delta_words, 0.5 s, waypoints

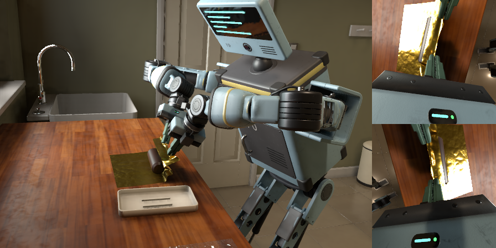R -57 423 1197, -25 83 -50, -88 -41 -24, 2. L -31 424 1092, -48 82 31, 88 42 24, 2. Camera 495, 1 29 96, 100 -4 0

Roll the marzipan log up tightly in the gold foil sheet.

R right 3 up 20 tipaway 2 tipright 7 open 2 L right 4 up 20 away 1 tipaway 2 tipright 7 open 2
